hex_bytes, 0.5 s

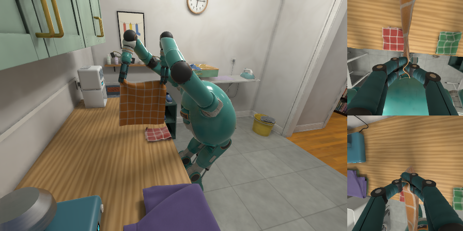R -280 217 867, -20 92 -34, -28 28 92, 0, tips 0 -4 145, 12 0 147, -12 5 147. L -58 237 934, -9 100 -4, -28 2 96, 0, tips 0 6 146, 12 -3 147, -12 -3 147. Base. Camera 1433, 1 44 90, 100 -3 0

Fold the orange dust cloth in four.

7DF7CD83A8717767A5FF38008008008008008008008008007A574A7517CB6F484CFFF800800800800800800800800800800800800
